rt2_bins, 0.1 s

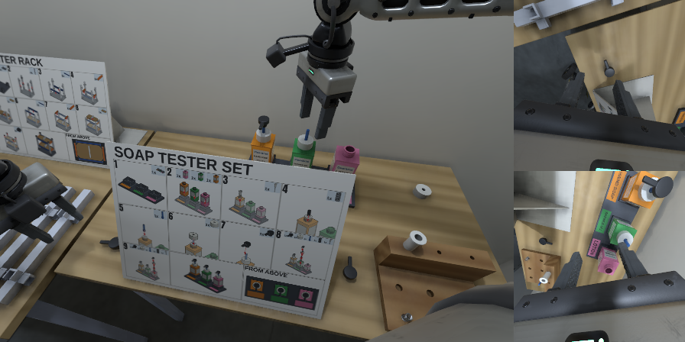R 447 -244 251, 0 0 -100, 100 0 0, 60. L 434 272 131, 1 -7 -100, 56 -82 7, 48. Base. Head -17 49. Camera 114 -23 537, 63 -20 -75, -30 -96 0

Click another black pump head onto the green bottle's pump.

0 127 129 128 128 128 128 116 128 119 115 127 129 134 145 128 128 128 128 128
